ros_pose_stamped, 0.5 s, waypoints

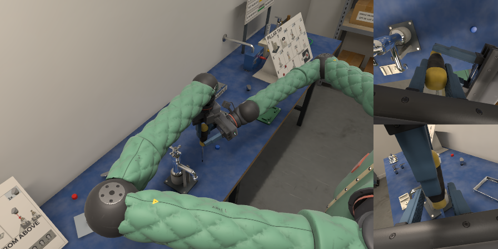R 654 18 179, 43 87 -25, 90 -44 -1, 42. L 656 18 212, 0 3 -100, -44 -90 -3, 28. Base. Camera 232 652 965, 45 -57 -68, -80 -60 -3
right_pose: {position: {x: 0.6540, y: 0.0179, z: 0.1789}, orientation: {x: -0.675, y: -0.415, z: -0.516, w: 0.326}}
right_gripper: {position: 0.0423}
left_pose: {position: {x: 0.6555, y: 0.0182, z: 0.2124}, orientation: {x: -0.974, y: 0.225, z: 0.004, w: 0.015}}
left_gripper: {position: 0.0283}
base: {forward: 0.0000, left: 0.0000, turn_left: 0.000}

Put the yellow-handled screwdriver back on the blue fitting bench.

right_pose: {position: {x: 0.6535, y: 0.0179, z: 0.1797}, orientation: {x: -0.676, y: -0.416, z: -0.515, w: 0.324}}
right_gripper: {position: 0.0000}
left_pose: {position: {x: 0.6554, y: 0.0184, z: 0.2128}, orientation: {x: -0.974, y: 0.225, z: 0.004, w: 0.015}}
left_gripper: {position: 0.0184}
